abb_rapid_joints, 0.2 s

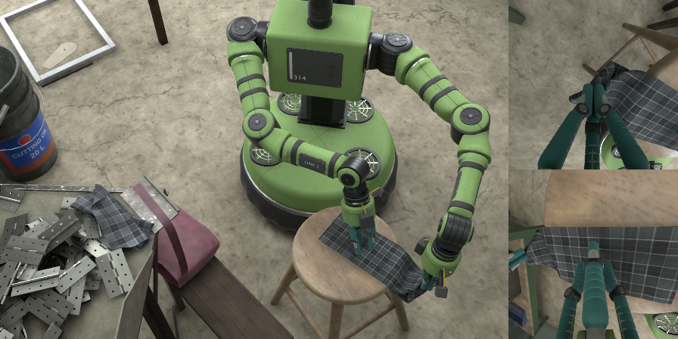R joints 77 -16 -79 59 55 -77 73, 536 204 480, 35 21 -91, 4 -98 -21, 31. L joints 92 47 -104 57 103 -70 -142, 609 377 464, 16 -10 -98, 49 -86 17, 4. Torso joints 273. Camera 1305 186 1872, -56 -19 -81, -23 97 -7
T_ROB_R: MoveAbsJ [76.8,-16.2,-79.0,58.5,55.2,-77.2,73.5], vmax, fine, tool0;
T_ROB_R: g_MoveTo 30.9;
T_ROB_L: MoveAbsJ [92.2,47.3,-104.2,57.3,102.6,-70.0,-141.9], vmax, fine, tool0;
T_ROB_L: g_MoveTo 3.5;
Set_torso [272.5];

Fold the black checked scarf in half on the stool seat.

T_ROB_R: MoveAbsJ [75.2,-16.9,-79.8,56.1,54.1,-75.0,72.6], vmax, fine, tool0;
T_ROB_L: MoveAbsJ [91.2,46.9,-104.1,56.8,102.5,-69.2,-142.1], vmax, fine, tool0;
T_ROB_L: g_MoveTo 0.2;
